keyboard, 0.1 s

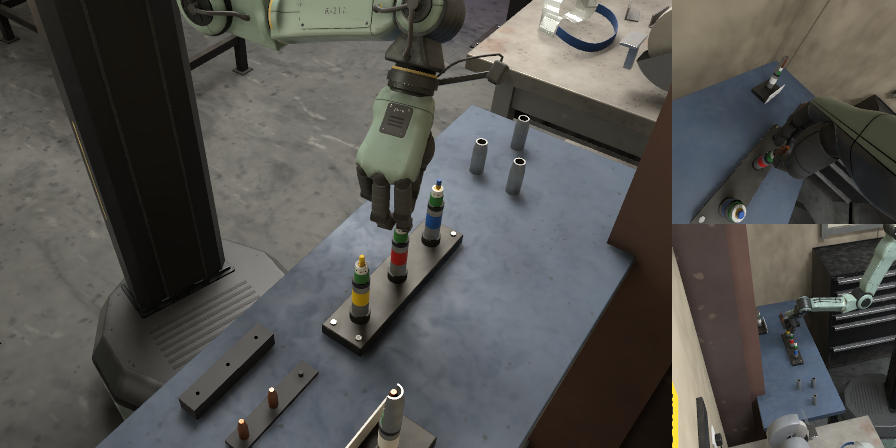R 90 612 648, 6 100 4, -46 7 -89, 11, tips 19 41 149, 31 72 150, 8 70 149, -13 51 69. Base. Camera 767, 0 70 71, 100 0 0

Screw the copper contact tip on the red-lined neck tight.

> a1 w1 q8 z6 middle 0 -3 0 ring 0 -1 1
